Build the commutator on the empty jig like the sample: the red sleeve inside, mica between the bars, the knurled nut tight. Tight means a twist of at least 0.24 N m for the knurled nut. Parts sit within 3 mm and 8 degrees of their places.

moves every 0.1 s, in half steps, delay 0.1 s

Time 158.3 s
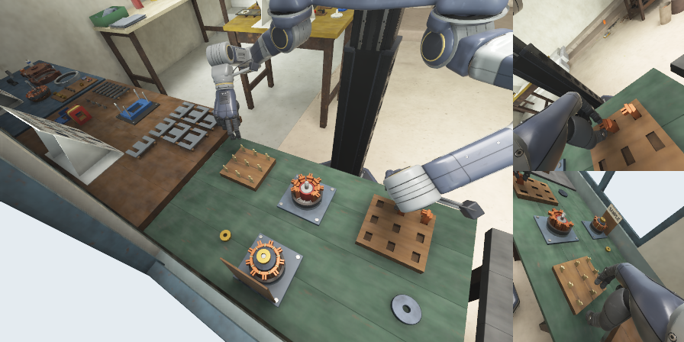C551 R461629403500600500496500400052t515514624i524581626m506580625r490540566l479539559e472615496 L572647330500600500446500416000t515466625i516445626m506456574r490460566l478461559e624572320

Lm500500497r500500497l501499497
Lt502483494i502516494m500500497r500500497l501499497
Lm500500497r500500497
Lt502484495i503516494m500500497r500500497l500500498
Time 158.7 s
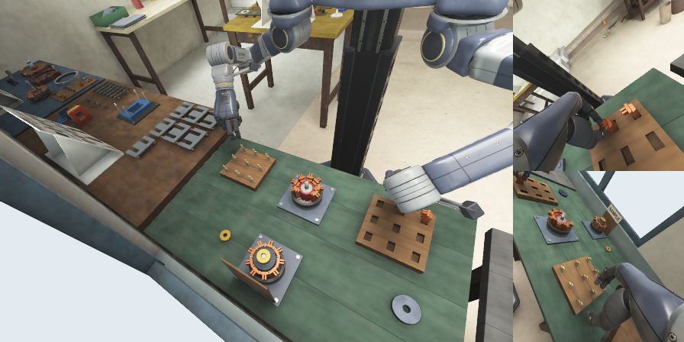C551 R461629403500600500496500400052t515514624i524581626m506580625r490540566l479539559e472615496 L572647330500600500446500416000t515464624i516445626m506456570r490460562l479460555e624572320

hold
L501498502m500500497r500499497l500500498
L501494502
L501488502m500500497r500499498l500499498
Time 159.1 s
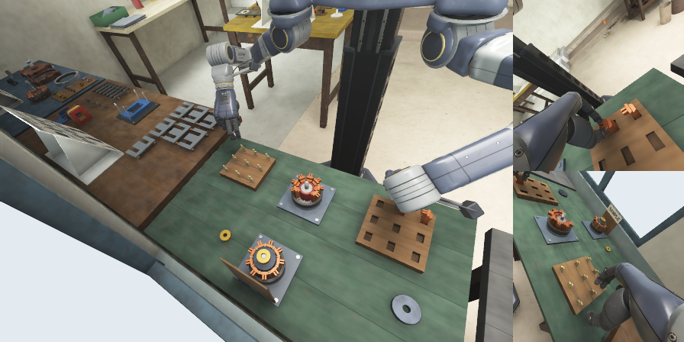C551 R461629403500600500496500400052t515514624i524581626m506580625r490540566l479539559e472615496 L572647330500600500446500416000t515464624i517445626m506456566r490460559l479460553e624572320

L501480502
L501468502500492500500m500499498r500499499l500499499e508480503
L501454502500478500500
L501448502500470500500
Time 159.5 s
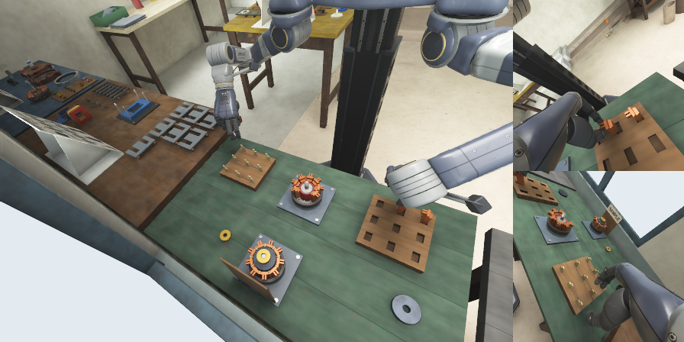C551 R461629403500600500496500400052t515514624i524581626m506580625r490540566l479539559e472615496 L571641330500600500451500413000t515464624i517445626m506455564r490459557l478459551e625570321

L501448502500466500500t503484494m500500499r500499499l500499499e527476512
L494456502500464500500
L480472504500464500500
L469484504499464498500e496494500
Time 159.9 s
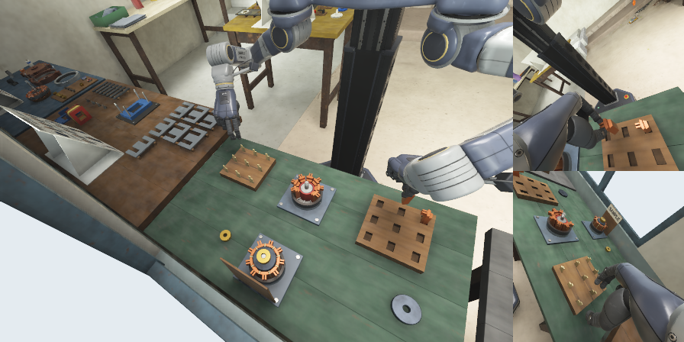C551 R461629403500600500496500400052t515514624i524581626m506581625r490540566l479539559e472615496 L570631330500600500475500403000t515464624i517445626m506455563r490458556l478458551e631565323

L465494504501466497500
L463498505501466497500
L461498506499464498500e492498497
L462498508499464498500
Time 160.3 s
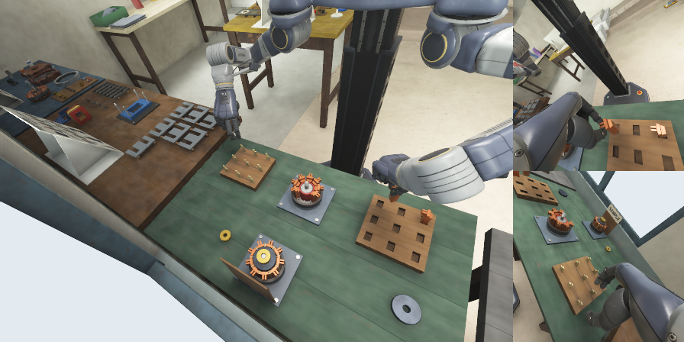C551 R461629403500600500496500400052t515514624i524581626m506581625r490540566l479539559e472615496 L562630331502600500502500400000t515464624i517445626m506455563r490458556l478458550e630565323

L462498508499464498500
L461498506500464500500e492500497
L460498504500466500500
L462498503501466497500
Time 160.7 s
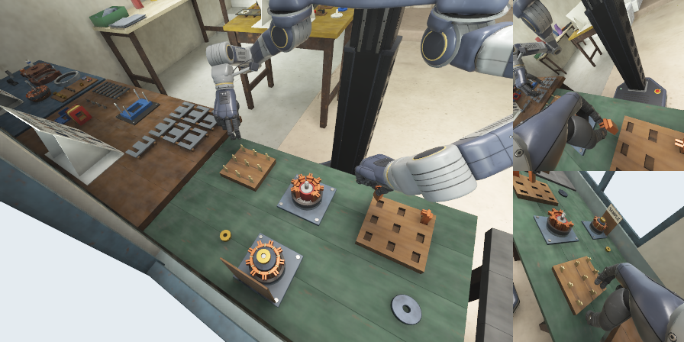C551 R461629403500600500496500400052t515514624i524581626m506581625r490540566l479539559e472614496 L553630332504600501529500404000t515464624i517445626m506455563r490458556l478458550e628564322

L462496503501464497500e491494499
L460494504500464500500
L461496506500466500500
L461496506502466499500e490490498
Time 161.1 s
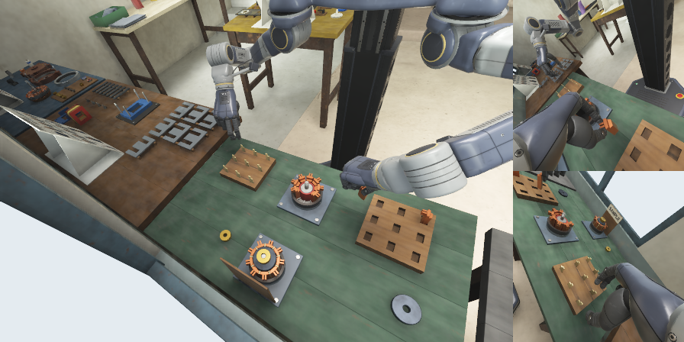C551 R461629403500600500496500400052t515514624i524581626m506580625r490540566l479539559e472615496 L544629332505600503554500416000t515464624i517445626m506455563r490458556l478458550e626563322

L463498505502464499500
L463498505502464499500
L463496505502466499500
L460496504500466500500e485480500
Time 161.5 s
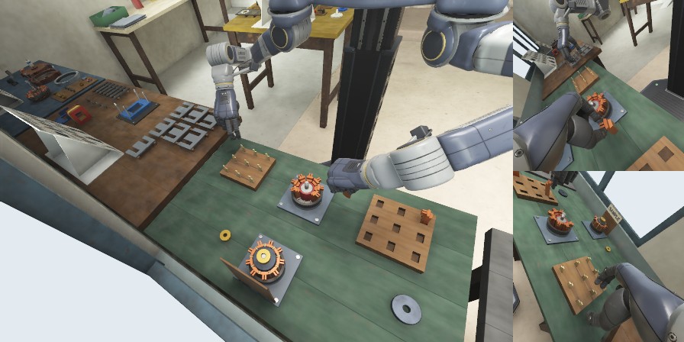C551 R461629403500600500496500400052t515514624i524581626m506580625r490540566l479539559e472615496 L535629333505600506575500434000t515464624i517445626m506455563r490458556l478458550e624561321

L458498505500464500500
L459498506502464499500
L461498506502464499500t504484494r500499500e482492499
L463498505502464499500e484498498
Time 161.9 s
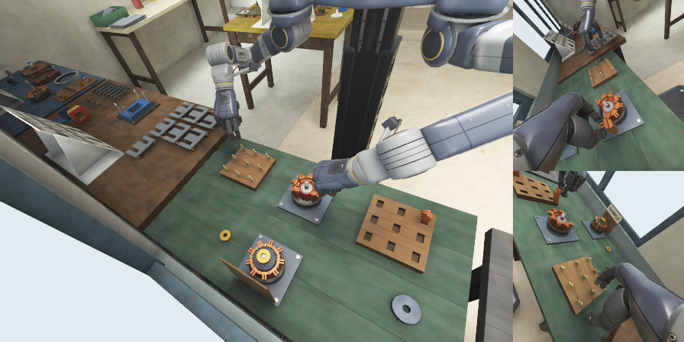C551 R461629403500600500496500400052t515514624i524581626m506580625r490540566l479539559e472615496 L526629334504600508590500456000t515464624i517445626m506455563r490458556l478458550e620557321

L465496504503466501500e483496496
L463494505503466501500e480490498
L463498505502464499500e473486498
L468500503500470500500e474488500
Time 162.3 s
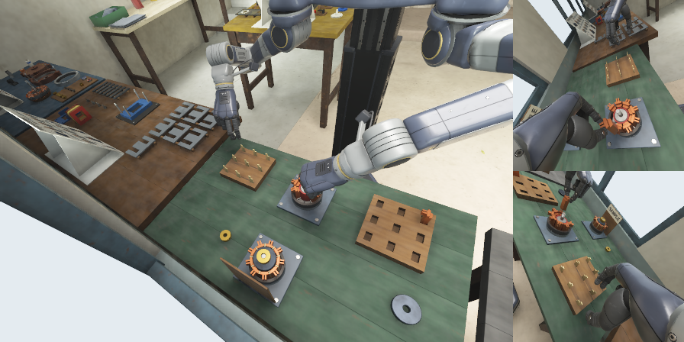C551 R461629403500600500496500400052t515514624i524581626m506580625r490540566l479539559e472614496 L517629335502599511598500482000t516464624i517444626m506455563r490457556l478458550e616555321

L479504502500478500500
L491506504501488502500e488500498
L497500503501496502500
L503500501
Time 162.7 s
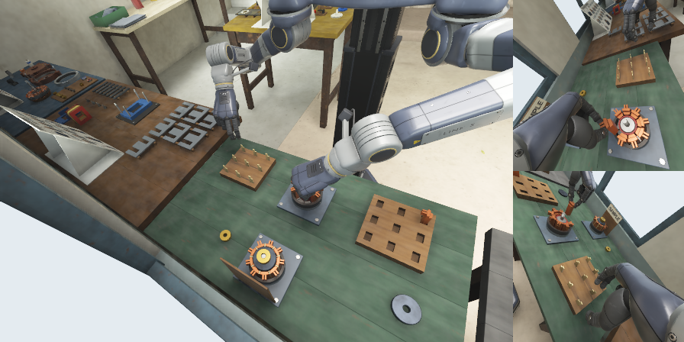C551 R461629403500600500496500400052t515514624i524581626m506580625r490540566l479539559e472614496 L512629336500599512600500496000t516464624i517444626m506455563r490457556l478458550e612553321

hold
hold
hold
L504500498504500505500t502485495
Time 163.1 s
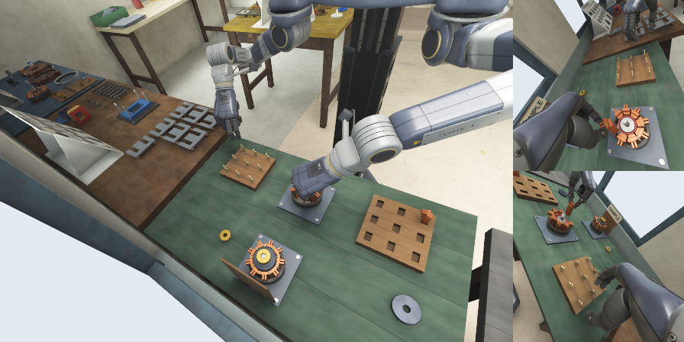C551 R461629403500600500496500400052t515514624i524581626m506580625r490540566l479539559e473614496 L513630336500599512600500496000t516464624i517444626m506455563r490457556l478458550e612554321

L505502496508498508500
L505506496505498507500
L502512499
L501516502
